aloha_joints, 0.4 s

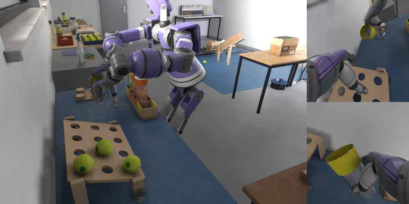R joints 107 2 -90 88 47 -88 108, 532 130 189, 4 19 -98, 95 -31 -2, 67, tips 15 6 125, 24 88 126, 7 89 125, -10 42 56. L joints 104 65 -73 64 114 -75 -58, 549 406 232, 0 0 -100, -59 81 0, 79, tips 15 0 125, 24 -94 125, 6 -94 125, -10 -40 66. Torso joints 455. Base. Camera 690 1245 668, -35 -81 -46, -92 39 0
[1.811, 1.134, -1.278, 1.125, 1.987, -1.306, -1.016, 0.82, 0.015, 0.000, 0.125, 0.024, -0.094, 0.125, 0.006, -0.094, 0.125, -0.010, -0.040, 0.066, 1.870, 0.036, -1.579, 1.528, 0.813, -1.539, 1.888, 0.70, 0.015, 0.006, 0.125, 0.024, 0.088, 0.126, 0.007, 0.089, 0.125, -0.010, 0.042, 0.056, 0.455, 0.000, 0.000, 0.000]

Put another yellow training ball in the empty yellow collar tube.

[1.809, 1.132, -1.279, 1.121, 1.987, -1.308, -1.020, 0.82, 0.015, 0.000, 0.125, 0.024, -0.094, 0.126, 0.006, -0.094, 0.125, -0.010, -0.040, 0.067, 1.874, -0.069, -1.584, 1.388, 0.814, -1.570, 1.877, 0.55, 0.017, 0.040, 0.120, 0.023, 0.071, 0.125, 0.006, 0.072, 0.122, -0.010, 0.042, 0.056, 0.455, 0.000, 0.000, 0.000]
